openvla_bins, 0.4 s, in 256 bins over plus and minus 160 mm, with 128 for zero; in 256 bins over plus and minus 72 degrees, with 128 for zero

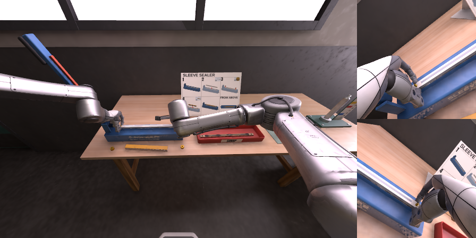R -20 43 682, 0 73 68, -3 -68 73, 2, tips 18 38 121, 19 64 123, 7 48 68, -11 47 60. L -327 49 674, 0 73 68, 4 68 -73, 1, tips 18 -39 122, 20 -64 123, 7 -48 68, -11 -46 60. Base. Head 0 40. Camera 550, 0 -76 -65

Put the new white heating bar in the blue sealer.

128 128 128 128 128 128 6 127 112 134 126 144 137 128 128 128 128 128 128 128 128 128 128 128 128 5 127 143 134 126 111 137 128 128 128 128 128 128 128 128 128 128 128
